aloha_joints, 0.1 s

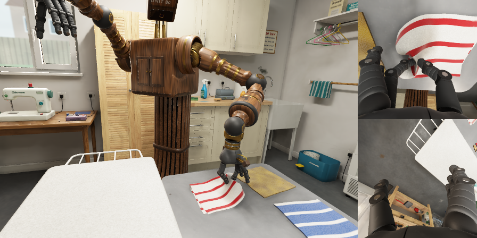R joints 111 -21 3 8 -113 -67, 676 15 1334, 0 0 -100, 0 100 0, 126, tips 0 -75 145, 23 74 147, 0 74 147, -23 74 147. L joints -28 67 100 63 -66 147, 337 540 794, 0 0 -100, 73 -68 0, 0, tips 0 8 144, 23 -79 145, 0 -9 146, -23 -84 143. Torso joints 806. Camera 1038 668 1220, -86 -45 -24, -47 88 3
[-0.496, 1.172, 1.746, 1.096, -1.149, 2.564, 0.00, 0.000, 0.008, 0.144, 0.023, -0.079, 0.145, 0.000, -0.009, 0.146, -0.023, -0.084, 0.143, 1.933, -0.366, 0.056, 0.138, -1.964, -1.173, 1.00, 0.000, -0.075, 0.145, 0.023, 0.074, 0.147, 0.000, 0.074, 0.147, -0.023, 0.074, 0.147, 0.806]

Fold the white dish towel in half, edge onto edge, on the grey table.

[-0.550, 1.285, 1.791, 1.174, -1.096, 2.623, 0.00, 0.000, -0.006, 0.137, 0.023, -0.078, 0.145, 0.000, 0.014, 0.134, -0.023, -0.082, 0.144, 1.930, -0.366, 0.061, 0.137, -1.966, -1.173, 1.00, 0.000, -0.075, 0.145, 0.023, 0.074, 0.147, 0.000, 0.074, 0.147, -0.023, 0.074, 0.147, 0.806]
